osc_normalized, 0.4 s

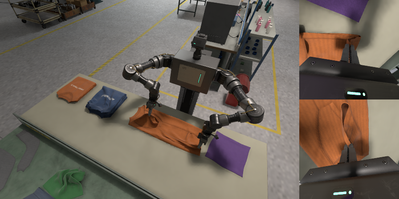R 452 -218 915, 38 1 -93, 93 -2 38, 2. L 529 261 872, 35 -6 -94, 94 5 34, 4. Base. Camera 1247 170 2016, -62 -31 -72, -46 89 2

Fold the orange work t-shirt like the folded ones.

[-0.140, -0.005, -0.087, 0.039, -0.062, 0.007, 1.00, -0.046, 0.011, -0.041, 0.001, -0.152, 0.014, 0.89, 0.000, 0.000, 0.000]
